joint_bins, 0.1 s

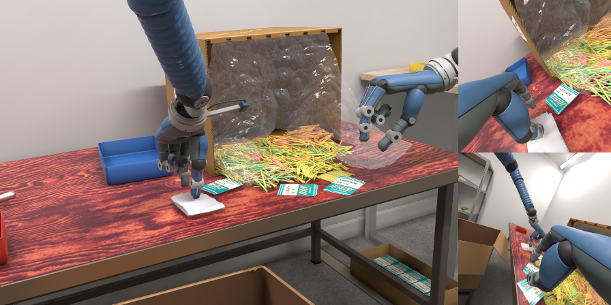R joints 71 43 74 115 16 7 -121, 498 66 145, 4 49 -87, 38 80 47, 15, tips 26 46 198, 38 103 200, 3 70 120, -19 65 106. L joints 96 59 43 94 31 25 -96, 709 494 44, 4 1 -100, -100 0 -4, 32, tips 27 -35 198, 27 -115 200, 11 -70 119, -19 -64 106. Torso joints 342. Camera -400 870 473, 87 -39 -29, -42 -90 -6

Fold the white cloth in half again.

128 128 128 128 128 128 128 25 128 128 128 128 128 128 128 128 128 128 128 128 120 138 139 137 105 133 140 53 128 128 128 128 128 128 128 128 128 128 128 128 128
